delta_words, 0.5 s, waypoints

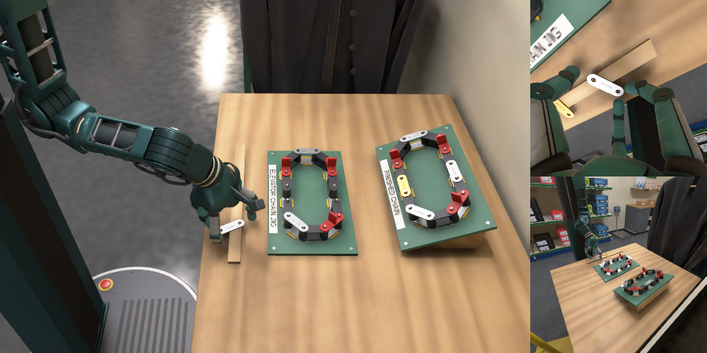R -86 729 590, 0 100 0, -89 0 -46, 57, tips 0 -70 152, 17 10 153, -17 10 153. Base. Camera 752, 0 70 71, 100 -1 0

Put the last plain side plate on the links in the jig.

R down 4 close 2t500503500i499500500m500500500 B500500500
